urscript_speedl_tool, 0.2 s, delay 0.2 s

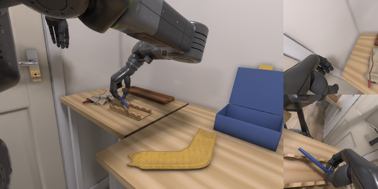R -86 224 665, 1 100 -1, -90 0 -43, 7, tips 15 35 124, 24 58 125, 6 57 125, -10 41 57, -22 41 52. L -331 11 705, 0 100 0, 27 0 -96, 40, tips 15 -19 124, 21 -74 125, 4 -75 125, -12 -75 122, -28 -77 109. Base. Camera 273, 1 30 95, 100 -3 0

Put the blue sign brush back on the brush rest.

speedl(in_tool([0.001, -0.035, 0.003, 0.00, 0.01, 1.09]), a=5) # right
rq_move(255) # right
set_thumb([0.000, 0.000, 0.000]) # right
set_index([0.000, 0.000, 0.000]) # right
set_middle([0.000, 0.000, 0.000]) # right
set_ring([0.000, 0.000, 0.000]) # right
set_little([0.000, 0.000, 0.000]) # right
speedl(in_tool([0.000, 0.000, 0.000, 0.00, 0.00, 0.00]), a=5) # left
rq_move(148) # left
set_thumb([0.000, 0.000, 0.000]) # left
set_index([0.000, 0.000, 0.000]) # left
set_middle([0.000, 0.000, 0.000]) # left
set_ring([0.000, 0.000, 0.000]) # left
set_little([0.000, 0.000, 0.000]) # left
set_base([0.000, 0.000, 0.00])
